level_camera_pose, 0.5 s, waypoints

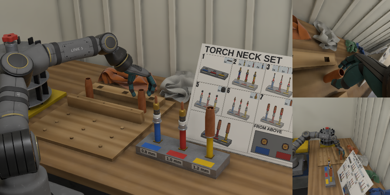R -51 707 1458, 0 100 0, 99 0 16, 37, tips 13 15 105, 18 64 106, 3 64 105. Base. Camera 792, -2 45 89, 100 5 0
R487677614500600500599500516037t500500500i500500500m500500500 B500500500

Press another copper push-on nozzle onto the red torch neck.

R487681614500600501599500516037t500499500
